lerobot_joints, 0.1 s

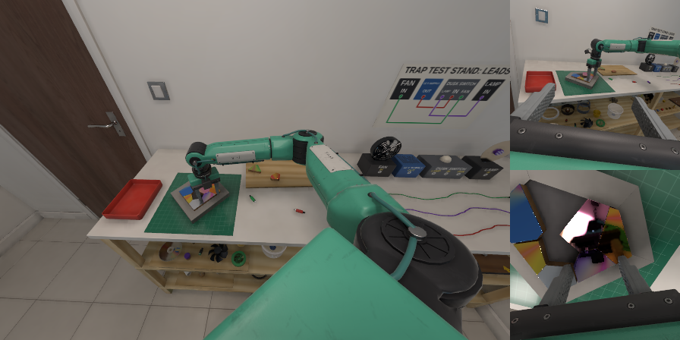R joints 77 37 -87 92 -101 85 64, 622 -186 898, 0 0 -100, -16 -99 0, 65. L joints -12 34 51 125 127 -87 136, 364 393 1134, 43 -90 -7, -90 -43 2, 110. Torso joints 655. Base. Head -37 41. Camera 121 -50 1455, 60 -46 -66, -61 -79 0
{"right_j1.pos": 76.7, "right_j2.pos": 37.4, "right_j3.pos": -86.8, "right_j4.pos": 92.4, "right_j5.pos": -100.9, "right_j6.pos": 85.4, "right_j7.pos": 64.3, "right_grip.pos": 59, "left_j1.pos": -11.9, "left_j2.pos": 34.2, "left_j3.pos": 50.9, "left_j4.pos": 125.0, "left_j5.pos": 126.9, "left_j6.pos": -86.8, "left_j7.pos": 136.3, "left_grip.pos": 100, "t1.pos": 655.5, "forward.pos": 0.0, "left.pos": 0.0, "turn_left.pos": 0.0, "pan.pos": -37.4, "tilt.pos": 40.9}

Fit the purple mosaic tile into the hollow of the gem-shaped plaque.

{"right_j1.pos": 77.0, "right_j2.pos": 37.5, "right_j3.pos": -86.7, "right_j4.pos": 92.5, "right_j5.pos": -100.7, "right_j6.pos": 85.7, "right_j7.pos": 64.3, "right_grip.pos": 59, "left_j1.pos": -11.9, "left_j2.pos": 34.2, "left_j3.pos": 51.0, "left_j4.pos": 125.0, "left_j5.pos": 126.9, "left_j6.pos": -86.8, "left_j7.pos": 136.3, "left_grip.pos": 100, "t1.pos": 655.6, "forward.pos": 0.0, "left.pos": 0.0, "turn_left.pos": 0.0, "pan.pos": -37.4, "tilt.pos": 40.9}
